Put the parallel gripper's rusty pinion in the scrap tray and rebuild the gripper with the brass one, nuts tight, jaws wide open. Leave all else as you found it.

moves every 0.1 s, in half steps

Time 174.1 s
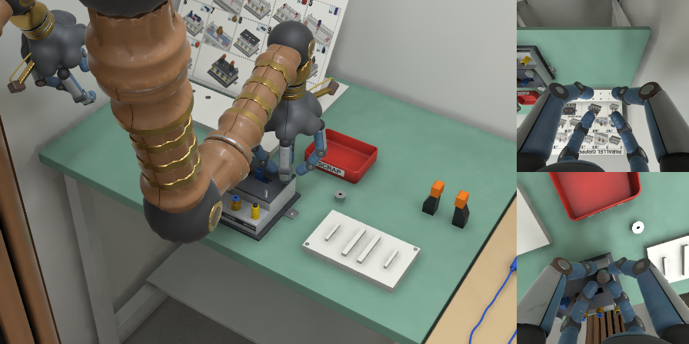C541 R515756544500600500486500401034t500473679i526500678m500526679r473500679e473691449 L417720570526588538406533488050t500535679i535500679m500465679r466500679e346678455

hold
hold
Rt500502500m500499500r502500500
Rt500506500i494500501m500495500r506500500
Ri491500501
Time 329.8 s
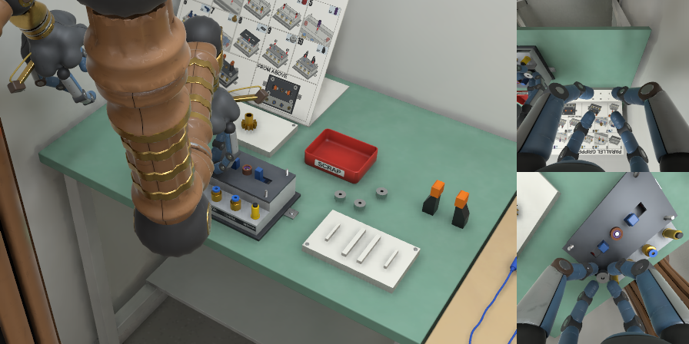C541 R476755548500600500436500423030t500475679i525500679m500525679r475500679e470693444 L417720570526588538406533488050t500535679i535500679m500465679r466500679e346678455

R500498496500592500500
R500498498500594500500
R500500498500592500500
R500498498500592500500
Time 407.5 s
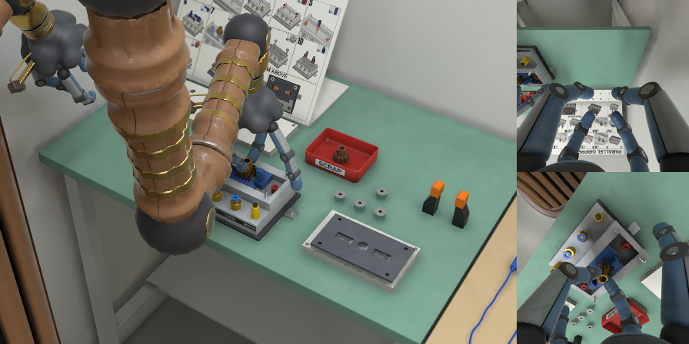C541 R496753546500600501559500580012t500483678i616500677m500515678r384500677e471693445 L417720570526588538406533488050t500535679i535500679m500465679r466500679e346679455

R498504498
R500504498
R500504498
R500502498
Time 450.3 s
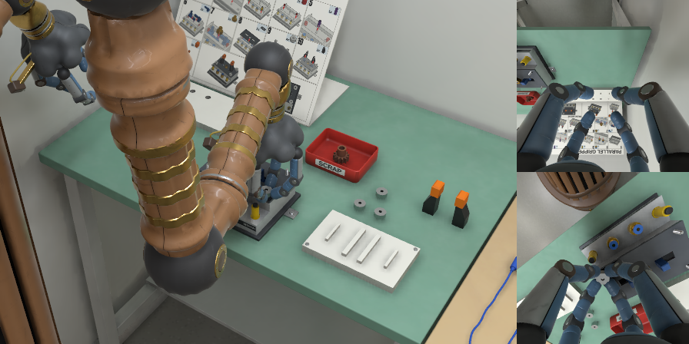C541 R505756528500600501540500592018t500481677i519499678m501519678r482501677e475694429 L417720570526588538406533488050t500535679i535500679m500465679r466500679e346679455

R496500496500592500500
R496500498500594500500
R498500498500594500500
R498500498500592500500
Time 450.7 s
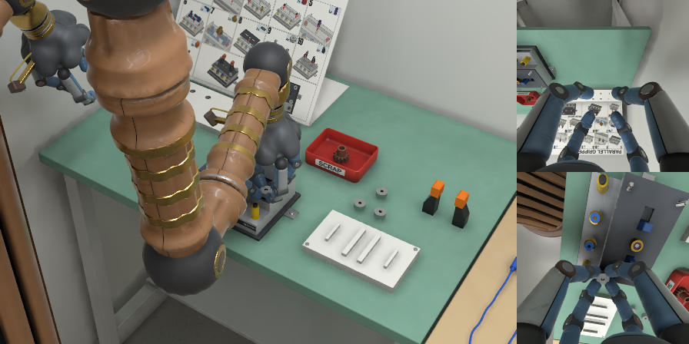C541 R505756528500600501590500543018t500481677i519499678m500519678r482500677e475695429 L417720570526588538406533488050t500535679i535500679m500465679r466500679e346679455

R498500496500592500500e494500501
R498500496500594500500e494500499
R498500498500594500500e496500500
R498500498500594500500e498500500
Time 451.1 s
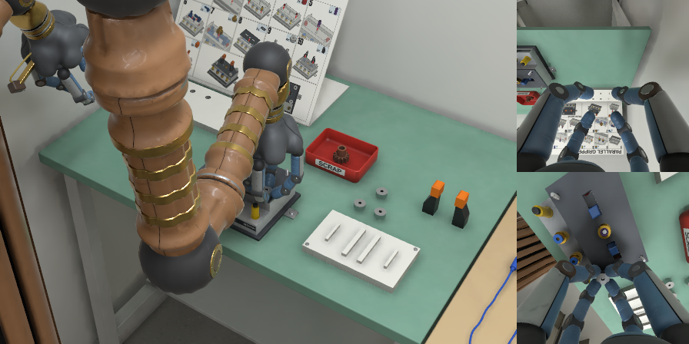C541 R505756528500600500596500473018t500481678i519499678m500519678r482500677e474694429 L417720570526588538406533488050t500535679i535500679m500465679r466500679e346679455

R498500498502594500500e496500500
R498500498502586500500e498500500
R498500498500570500500e502500502
R498500498500546500500e502500502
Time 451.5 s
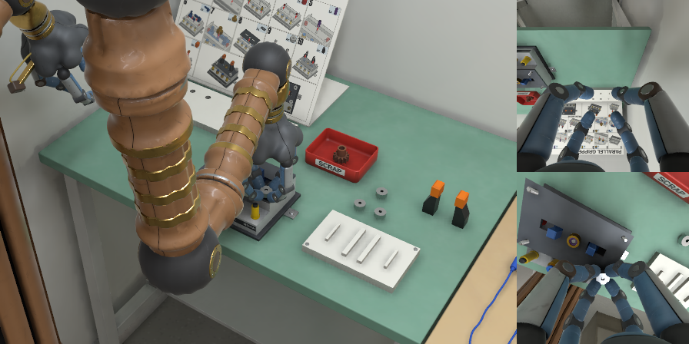C541 R505756528500600500557500418018t500481678i519499678m500518677r482500677e474695429 L417720569526588538406533488050t500535679i535500679m500465679r466500679e346679455

R500500498500522500500e500500502
Re500500502
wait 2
Rt500506497i491500496m499492496r509500495
Rt500501499i498500499m500498499r502500499
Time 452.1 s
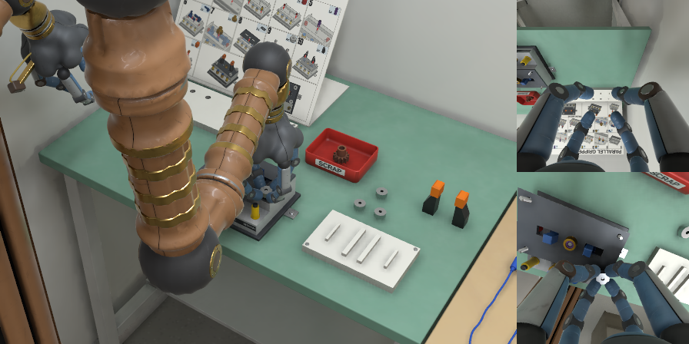C541 R505756528500600500553500415020t500480678i520500678m500519678r481500678e474695429 L417720570526588538406533488050t500535679i535500679m500465679r466500679e346679455

Rt500499500i501500500m500501500r499500500
R498500498t500499500i502500500m500501500r499500500
Rt500498500i502500500m500502500r498500500
hold
Rt500498500i501500500m500502500
Rt500499500
Rt500499500i502500500m500502500r498500500
R500494498t500499501m500502501r497500501
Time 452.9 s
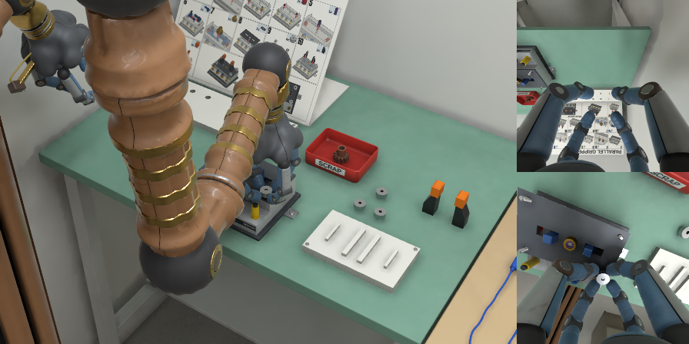C541 R505756528500600500553500415026t500477678i522500678m500522678r479500678e474695429 L417720570526588538406533488050t500535679i535500679m500465679r466500679e346679455

R500492498t500498501i502500501m500502501r497500501
R498492498i502500501m500502501
R498494500500492500500r498500500
R498498500500472500500
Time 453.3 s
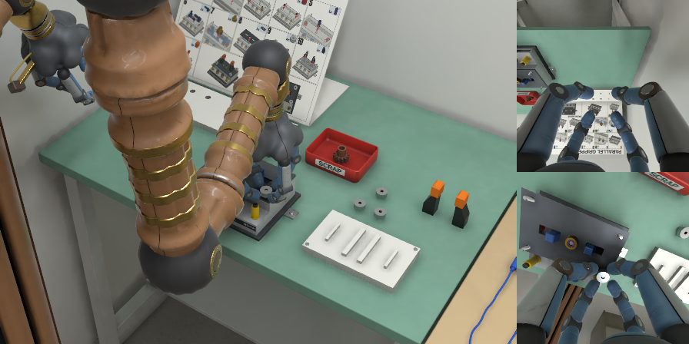C541 R505755528500600500554500416030t500475679i524500679m500524679r476500678e473695429 L417720570526588538406533488050t500535679i535500679m500465679r466500679e346679455

R498500498500448500500r499500500
R498500498500426500500
R500498498500412500500
R500498498500406500500
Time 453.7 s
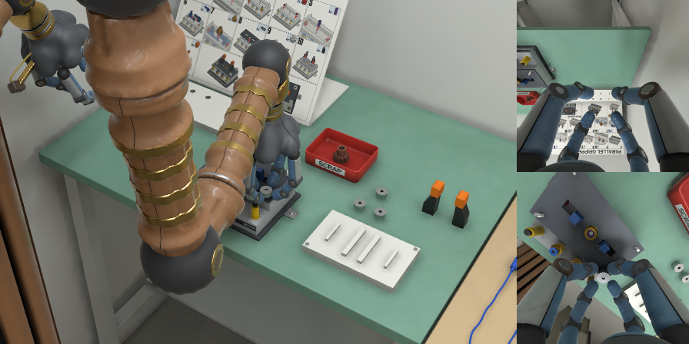C541 R504755528500600500585500447030t500475679i525500679m500525679r475500678e474694429 L417720570526588538406533488050t500535679i535500679m500465679r466500679e346679455

R500500498500406500500e506500497
R500500498500408500500e504500496
R498500498500408500500e504500498
R498498498500406500500e504500498
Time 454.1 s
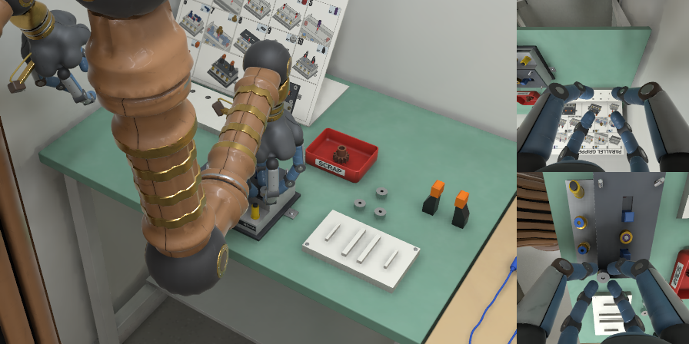C541 R505755528500600500599500516030t500475679i525500679m500525679r475500678e476694428 L417720570526588538406533488050t500535679i535500679m500465679r466500679e346679455

R500498498500406500500e506500499
R500498498500406500500e512500499
R500500498500404500500e522498496
R500500498500402502500
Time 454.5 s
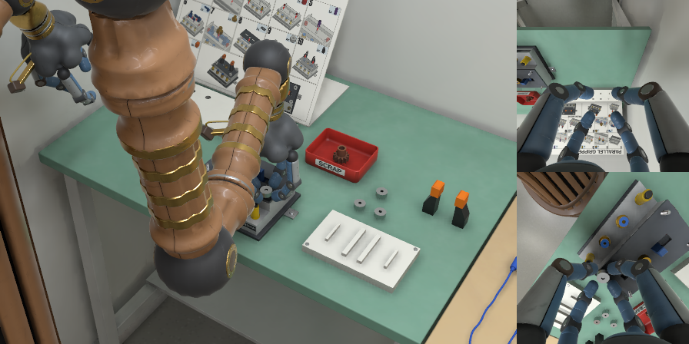C541 R505755528500600500555500583030t500475679i525500679m500525679r475500678e480694427 L417720570526588538406533488050t500535679i535500679m500465679r466500679e346679455

R500500498500400502500
R500498498500398500500
R500498498502398500500
R500498498500398502500
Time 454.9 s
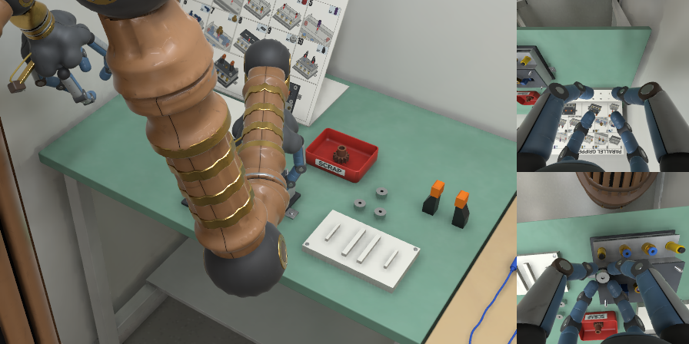C541 R505755528500600500490500600030t500475679i525500679m500525679r475500678e498690425 L417720570527588538406533488050t500535679i535500679m500465679r466500679e346679455

R500498496500398502500
R498498498500396502500
R498500498500396502500
R498500496500398502500
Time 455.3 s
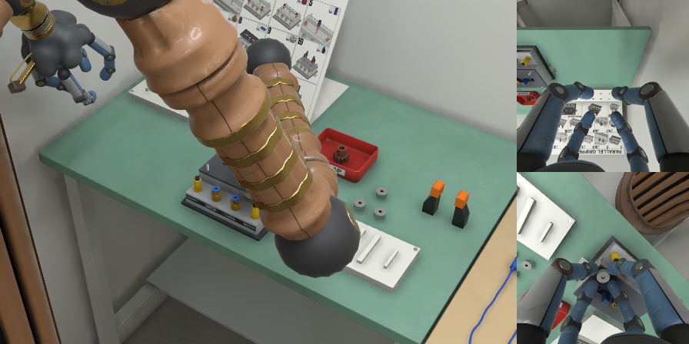C541 R505755528500600499422501563030t500475679i525500679m500525679r475500678e521681426 L417720569526588538406533488050t500535679i535500679m500465679r466500679e346679455

R498500496500398502500
R498500498500398502500e576446523
R500498498500398502500e570444527
R498498498500408502500
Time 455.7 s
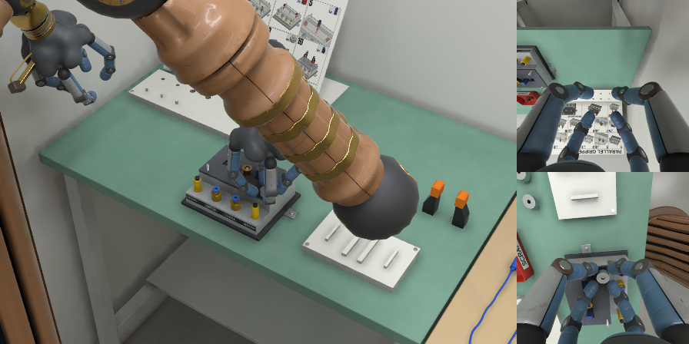C541 R505755528501600499402501479030t500475679i525500679m500525679r475500678e538669432 L417720569526588538406533488050t500535679i535500679m500465679r466500679e346679455

R498498498500428502500
R498500498500454502500
R500502498500480502500
R500504498
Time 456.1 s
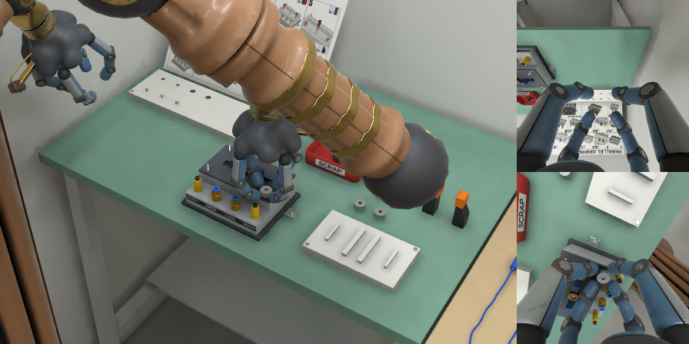C541 R505755528500600499417500444030t500475679i525500679m500525679r475500678e545662436 L417720569526588538406533488050t500535679i535500679m500465679r466500679e345679455

R500504496
R498502498
hold
hold
hold
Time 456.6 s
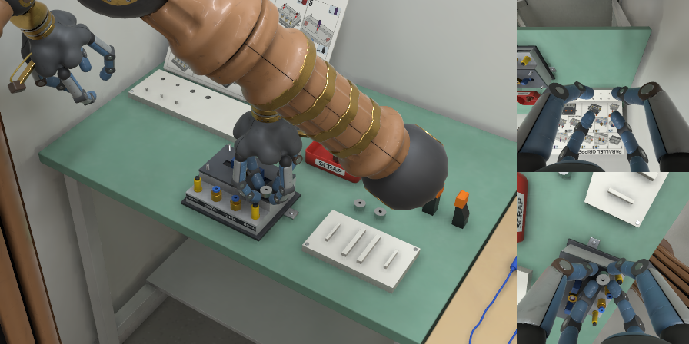C541 R505756528500600499417500445030t500475679i525500679m500525679r475500678e545662436 L417720569526588538406533488050t500535679i535500679m500465679r466500679e346679455

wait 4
Rt500505500i495500500m500495500r504500500
hold
Rt500505500i495500500m500494500r504500500
Rt500504500i496500500r504500500
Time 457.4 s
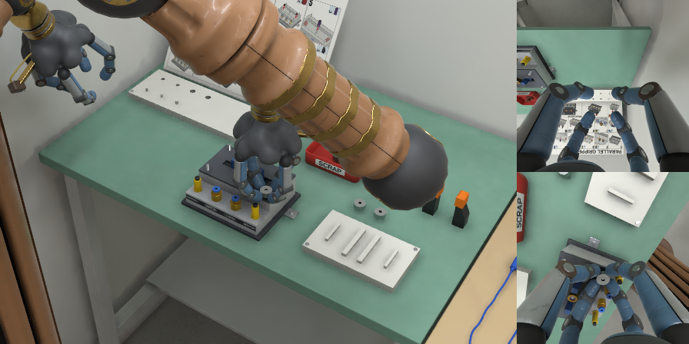C541 R505756528500600499417500445021t500480679i520500679m500521680r478500679e545662436 L417720569526588538406533488050t500535679i535500679m500465679r466500679e346679455

Rt500502499i497500498m500496498r503500499
R498500500t500506496i490500494m500489494r509500495
Rt500511493i484500490m500482489r515500490
Ri483501491r516500491
Rt500511494i483501490m500482489
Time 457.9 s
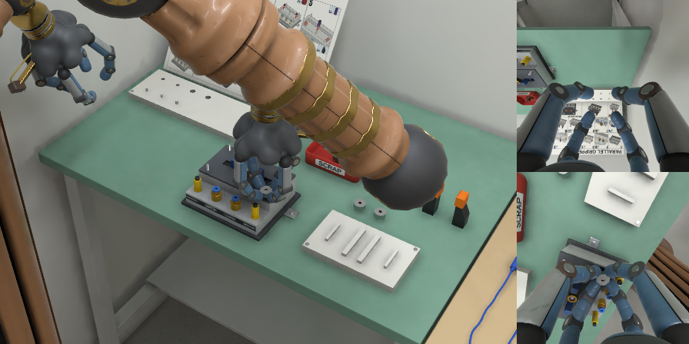C541 R505756528500600499417500445017t500482678i518499678m500519678r481500677e545662436 L417720569526588538406533488050t500535679i535500679m500465679r466500679e346679455

Rm500482490
hold
Ri484501491
R498496498500508500500r516500491
R498496498500528500500
R498498498500554500500
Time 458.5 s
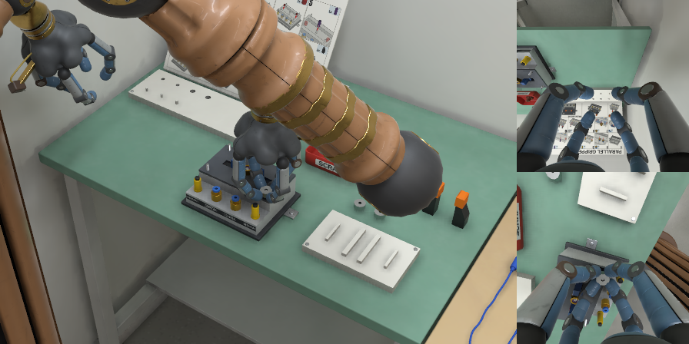C541 R505756528500600499412499453017t500482678i518499678m500519678r481500677e543664435 L417720570526588538406533488050t500535679i535500679m500465679r466500679e346679455

R498498498500580500500
R498498498500596498500
R498498500500600498500e420560471
R498498500500600498500
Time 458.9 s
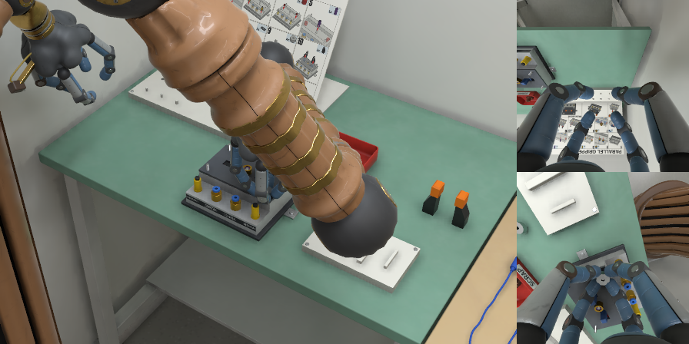C541 R505756528499600500404499528017t500482678i518499678m501519678r481500677e530676428 L417720569526588538406533488050t500535679i535500679m500465679r466500679e345678455

R498498500500602498500i484503491
R498498500500602498500
R498498500500600500500
R498498500500600500500
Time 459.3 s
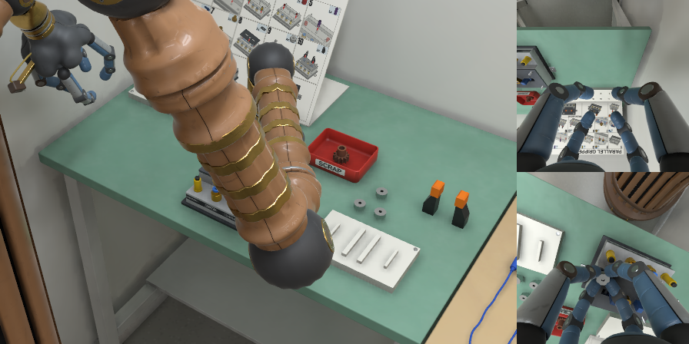C541 R505756528498600500452499588017t500482678i518499678m501519678r481500677e510686424 L417720569526588538406533488050t500535679i535500679m500465679r466500679e346679455

R498498500498600498500
R498498500498600498500
R498498498500600498500r515498491
R498498498500600498500
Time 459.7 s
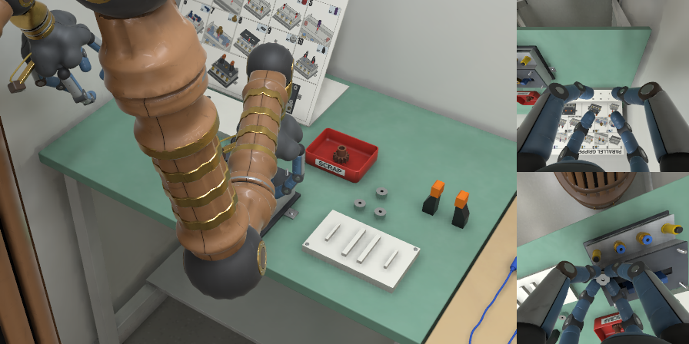C541 R505756528498600501527500596017t500482678i518499678m501519678r481500677e489693425 L417720570526588538406533488050t500535679i535500679m500465679r466500679e346679455

R498498500498600498500
R498498500498600498500
R498498498500598498500
R498498498500594498500
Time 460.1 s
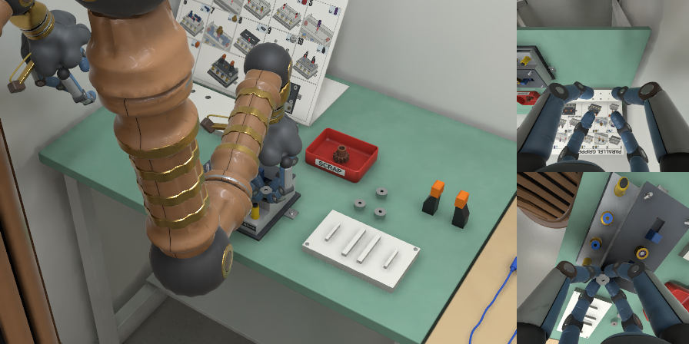C541 R505756528500600501586500552017t500482678i518499678m500519678r481499677e478694428 L417720570526588538406533488050t500535679i535500679m500465679r466500679e346679455

R498498498500594500500
R498498498500596500500
R498498498500596500500
R498498498500596500500
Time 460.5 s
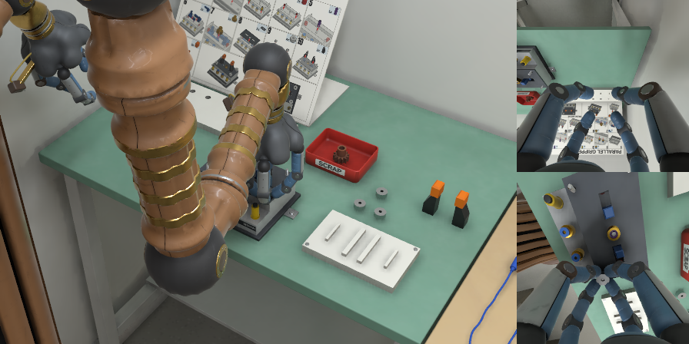C541 R505756528500600501600500490017t500482678i518499678m500519678r481499677e476694428 L417720570526588538406533488050t500535679i535500679m500465679r466500679e346679455

R498498498500596500500
R498498498500596500500
R498498498500594500500i484504491r516499491
R498498498500594500500
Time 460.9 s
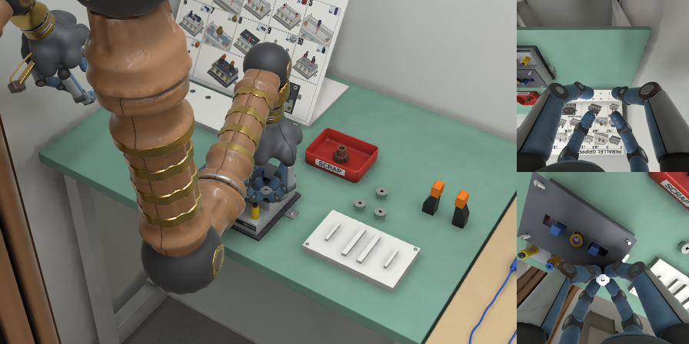C541 R505756528500600500560500420017t500482678i518499678m500519678r481499677e474694429 L417720570526588538406533488050t500535679i535500679m500465679r466500679e346679455

R498498498500596500500
R498498498500594500500e490502503
R498498498500580498500
R498498498500562500500
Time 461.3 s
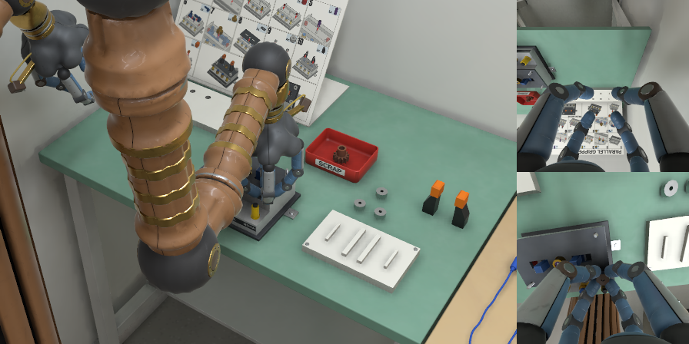C541 R505756528501600500499500400017t500482678i518499678m500519678r481499677e473695430 L417720570526588538406533488050t500535679i535500679m500465679r466500679e346679455

R498498498500534500500
R498498498500512500500
hold
hold
Rt500507496i490502495m501489494r510499495
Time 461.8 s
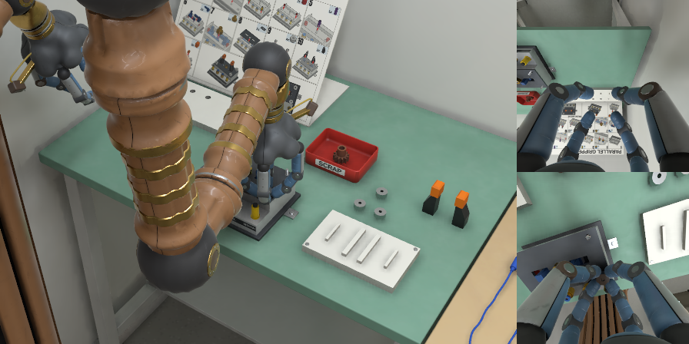C541 R505756528501600499489500401017t500482678i518499678m500519678r481499677e473695430 L417720570526588538406533488050t500535679i535500679m500465679r466500679e346679455

Rt500501499i498500499m500498499r502500499
Rt500499500i501500500m500501500r499500500
Rt500499500i501500500m500501500r498500500
Rt500498500i502500500m500502500r498500500
Rt500498500m500502500r498500500
Rt500498500i502501500m500502500
Rr500500499
Rm500502500r501500500
Rt500498500i502500500m500502500r499500501
R500498498i502500500m500502500r498500501
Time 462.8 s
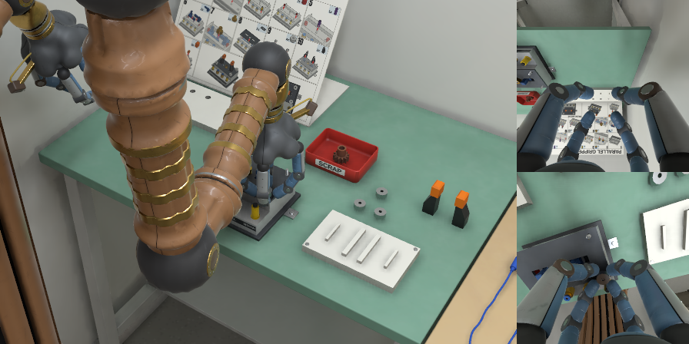C541 R505756528501600499489500401026t500477678i523500678m500523679r478499677e473695430 L417720570526588538406533488050t500535679i535500679m500465679r466500679e346679455

R500494498
R500492498t500499501i502500501r498501501
hold
R498496498500492500500
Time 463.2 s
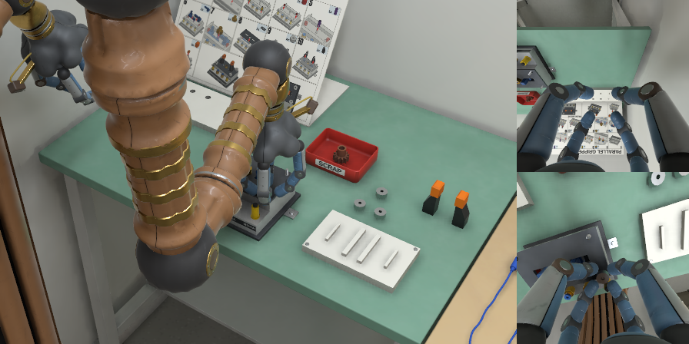C541 R505755528501600500489500401030t500475679i525500679m500525679r475500679e473695430 L417720570526588538406533488050t500535679i535500679m500465679r466500679e346679455

R498496498500472500500
R500496498500448500500
R500498496500426500500
R498498496500410500500
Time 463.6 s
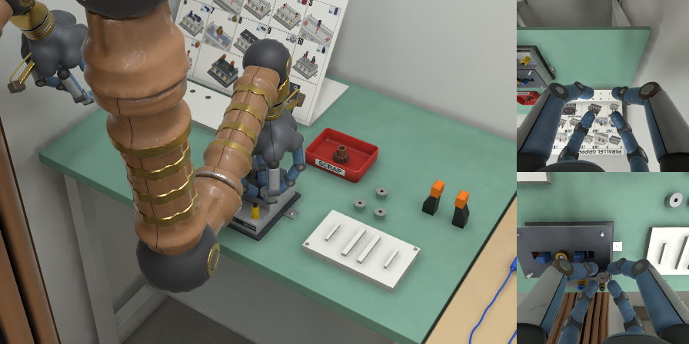C541 R505755528501600500518500402030t500475679i525500679m500525679r475500679e473695430 L417720570526588538406533488050t500535679i535500679m500465679r466500679e346679455

R498498498500404500500e502500496
R500500498500404500500e498500500
R500500498500406500500
R498498498500404500500
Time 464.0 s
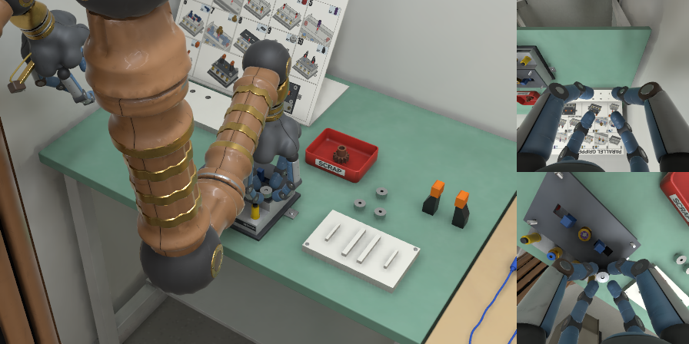C541 R505755528501600500584499446030t500475679i525500679m500525679r475500679e474695429 L417720570526588538406533488050t500535679i535500679m500465679r466500679e346679455

R498498498500404500500e502500500
R500500500500404502500e496500502
R500498500500406502500e498500502
R498498500500404500500e500500500
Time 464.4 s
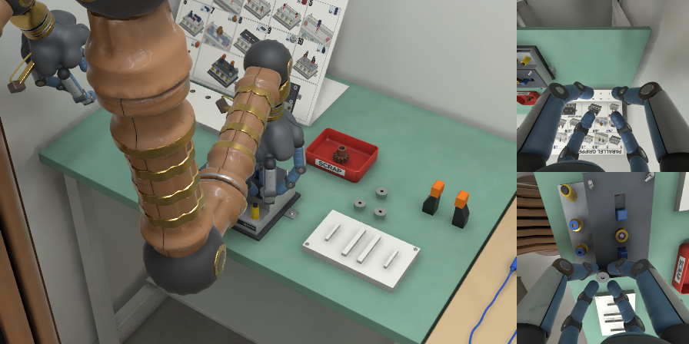C541 R504755528500600500599500516030t500475679i525500679m500525679r475500679e475695429 L417720570526588538406533488050t500535679i535500679m500465679r466500679e346679455

R500498498500404500500e502500500
R498500498500404500500e502500500
R498500498500406500500e506498499
R498498498500406500500e514498497
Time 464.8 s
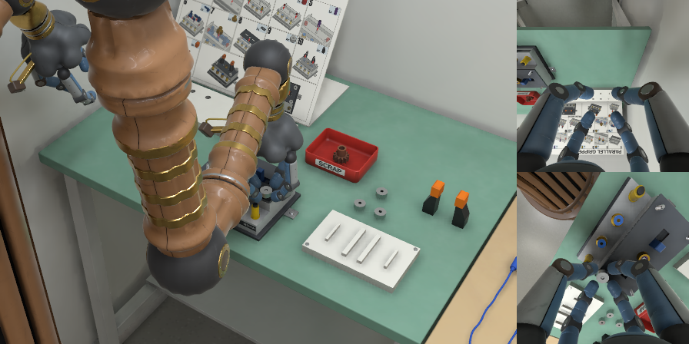C541 R504755528500600500569500573030t500475679i525500679m500525679r475500679e477694428 L417720570526588538406533488050t500535679i535500679m500465679r466500679e346679455

R498498498500402500500e529498493
R500500498500400500500e553494489
R500500498500400500500e578488485
R500500498500400502500e594482485
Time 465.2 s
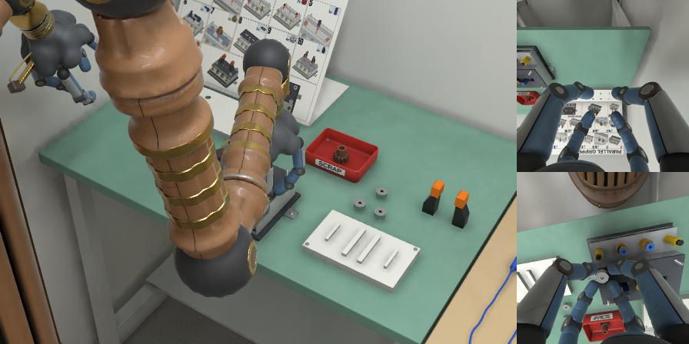C541 R504755528500600500491500600030t500475679i525500679m500525679r475500679e488693426 L417720570527588538406533488050t500535679i535500679m500465679r466500679e346679455

R500498498500400502500e599476489
R500498498500400502500
R498500498502400502500
R498500496502400502500
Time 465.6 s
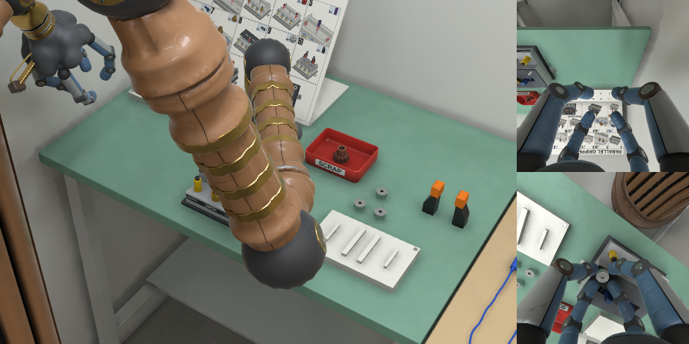C541 R505755529500600499430501572030t500475679i525500679m500525679r475500679e510686425 L417720569526588538406533488050t500535679i535500679m500465679r466500679e346679455

R498498496500400502500
R498498496500400502500
R500498498500400502500e581448520
R500498498500400502500
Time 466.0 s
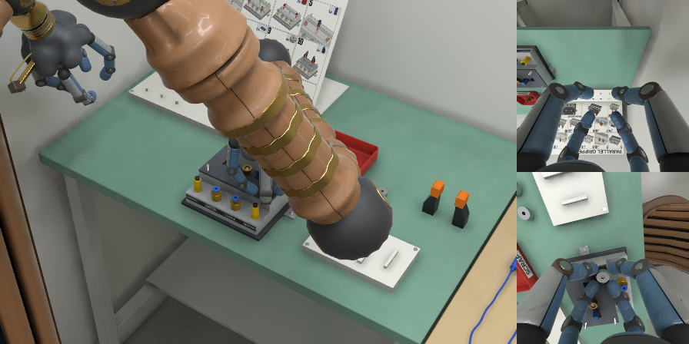C541 R505755528501600499400501493030t500475679i525500679m500525679r475500679e530675429 L417720569526588538406533488050t500535679i535500679m500465679r466500679e346679455

R498500498500414502500
R498500498500436502500
R500500498500460502500
R500502498
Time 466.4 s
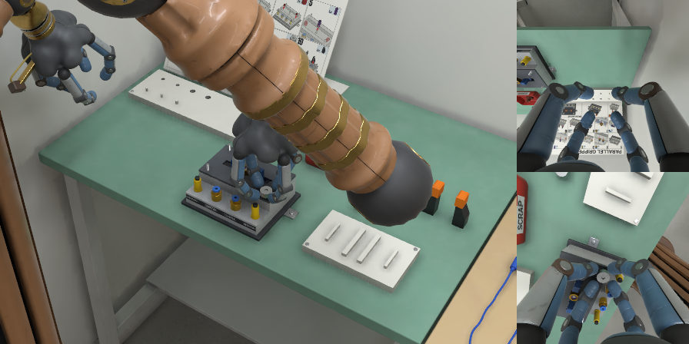C541 R505755529501600499417500445030t500475679i525500679m500525679r475500679e541666433 L417720569526588538406533488050t500535679i535500679m500465679r466500679e345679455

R498504498
R498504498
R498502498
hold
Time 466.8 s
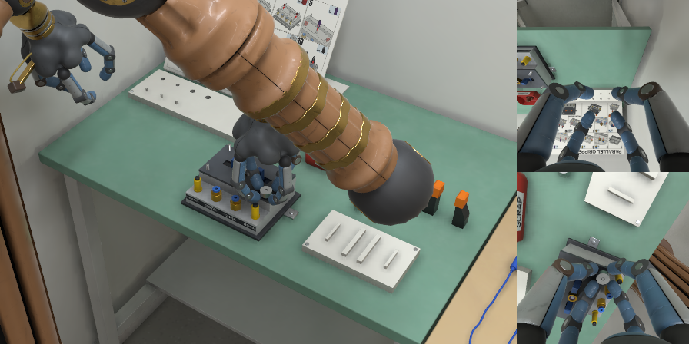C541 R505756528500600499417499444030t500475679i525500679m500525679r475500679e541666433 L417720569526588538406533488050t500535679i535500679m500465679r466500679e345679455

R498500498
hold
Rt500501500i499500500r501500500
Rt500506500i495500500m500495500r505500500
Ri494500500
Rt500505500i494500500m500495500r505500500
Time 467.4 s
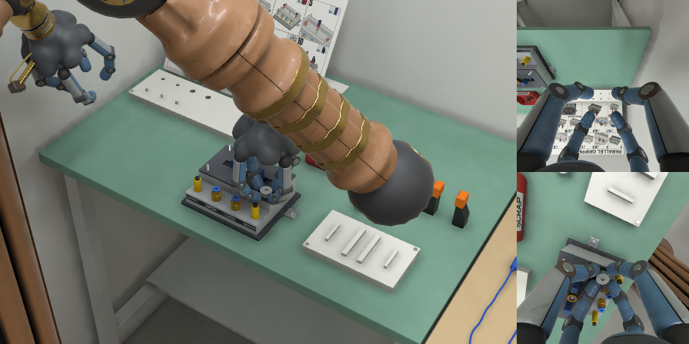C541 R505756528500600499417500445023t500479679i522500679m500522679r478500679e541666433 L417720569526588538406533488050t500535679i535500679m500465679r466500679e346679455

Rt500502499i498500499m500498499r502500499
Rt500506496i492500495m500492495r509500495
Rt500511494i485500491m500486492r515500491
Rt500512493i483500490m500484491r517500490
Rt500512493
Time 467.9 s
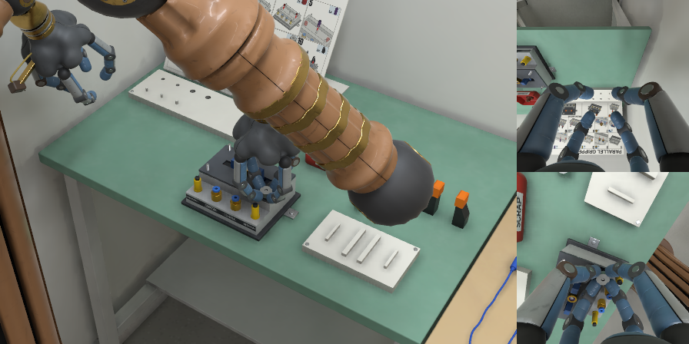C541 R505756528500600499417500445017t500482678i519500678m500519677r481500678e541667433 L417720569526588538406533488050t500535679i535500679m500465679r466500679e346679455

hold
hold
R498496498500512500500
R498496498500534500500
R498496498500560500500
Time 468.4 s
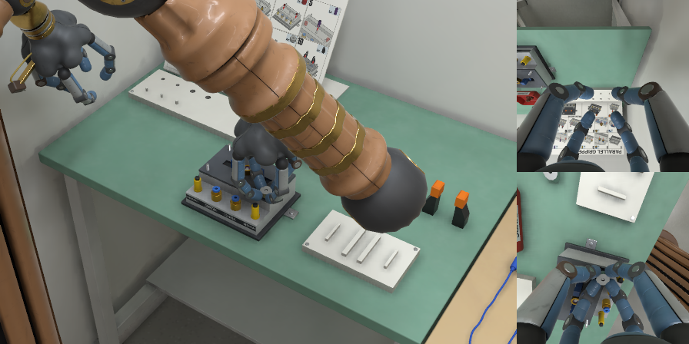C541 R505756528500600499408499460018t500482678i519500678m501519677r481500678e539668432 L417720570526588538406533488050t500535679i535500679m500465679r466500679e345679455

R498498498500584500500e434552474
R498498498500598498500
R498498498500602498500
R498498498500602498500
